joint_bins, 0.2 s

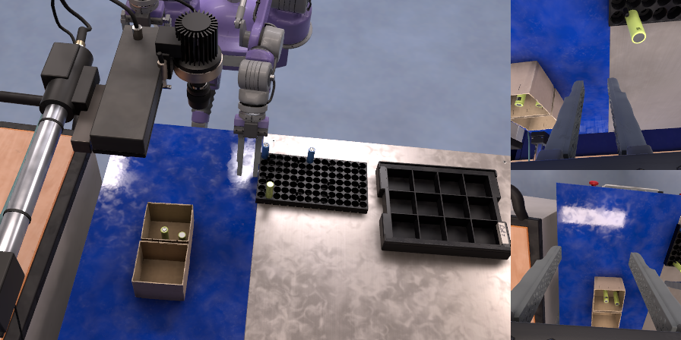R joints -4 5 66 -1 81 4, 429 -149 344, 0 0 -100, 0 100 0, 80. L joints -8 18 107 -7 50 11, 596 106 135, 52 0 -85, -1 100 0, 27. Torso joints 255. Camera 1546 142 1368, -61 -1 -79, -8 100 5

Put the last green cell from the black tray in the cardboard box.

128 128 128 128 128 128 255 139 116 137 135 130 118 86 128
